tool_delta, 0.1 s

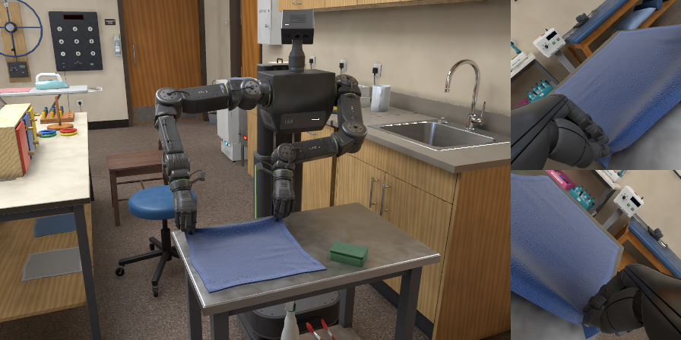R -195 577 1178, 0 100 0, 35 0 -94, 0, tips 12 35 105, 18 44 106, 2 43 105, -10 38 102, -23 40 92. L 69 577 1272, -13 99 -2, -11 0 99, 0, tips 13 -33 105, 18 -44 106, 5 -43 104, -11 -38 102, -24 -40 92. Camera 1420, 0 32 95, 100 0 0

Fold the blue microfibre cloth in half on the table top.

R506472494500500500500t507541473i497477488m502488493r500500500l500500500 L501528494t506461475i497524487m499508496r500500501l500500500
